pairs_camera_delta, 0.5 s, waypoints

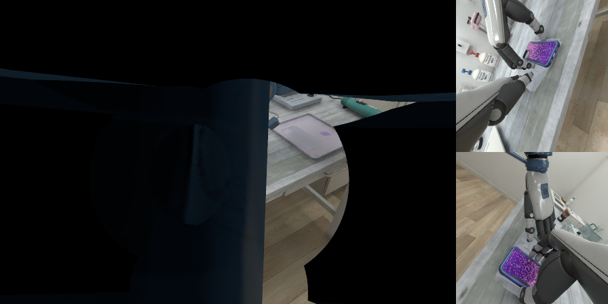R -42 61 718, -2 77 63, -94 21 -29, 80, tips 21 15 177, 29 116 178, 6 116 178, -17 113 173, -40 113 155. L -176 171 601, -33 84 43, 6 47 -88, 42, tips 79 -148 105, 38 -204 137, 6 -217 145, -25 -206 138, -57 -175 121. Camera 507, 0 -80 -61

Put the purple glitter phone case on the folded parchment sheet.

R: position x=-6 y=+0 z=-2 grip=-15 thumb thumb_x=+0 thumb_y=+8 thumb_z=-1 index index_x=+0 index_y=-4 index_z=+0 middle middle_x=+0 middle_y=-3 middle_z=+0 ring ring_x=+0 ring_y=+0 ring_z=+0 little little_x=+0 little_y=+0 little_z=+0 | L: position x=+1 y=+4 z=+0 rotation rx=-1.9 ry=-0.2 rz=+0.1 grip=-3 thumb thumb_x=-1 thumb_y=+0 thumb_z=+0 index index_x=+3 index_y=+4 index_z=+5 middle middle_x=+1 middle_y=+0 middle_z=+0 ring ring_x=+0 ring_y=+0 ring_z=+0 little little_x=+0 little_y=+0 little_z=+0
